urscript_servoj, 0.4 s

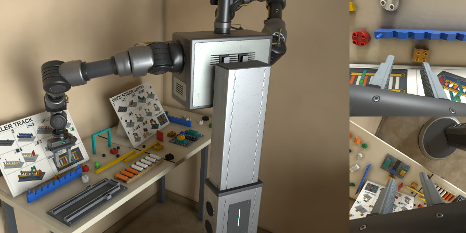R joints 137 33 -105 134 -70 36 115, 370 -200 511, 0 0 -100, -98 22 0, 41. L joints 59 77 -100 84 -49 -3 118, 342 618 83, 0 0 -100, -35 94 0, 46. Torso joints 903. Base. Camera -1147 714 855, 86 -37 -36, -39 -92 2
servoj([2.3925, 0.5716, -1.8256, 2.3407, -1.2187, 0.6297, 2.0129]) # right
rq_move(159) # right
servoj([1.0291, 1.3390, -1.7530, 1.4717, -0.8548, -0.0526, 2.0566]) # left
rq_move(147) # left
set_torso([0.903])
set_base([0.000, 0.000, 0.0000])

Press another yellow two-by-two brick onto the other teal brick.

servoj([2.3916, 0.5727, -1.8262, 2.3427, -1.2185, 0.6279, 2.0136]) # right
servoj([0.9726, 1.2856, -1.8395, 1.3021, -0.7136, 0.0422, 2.0592]) # left
set_base([0.000, 0.000, -0.0001])
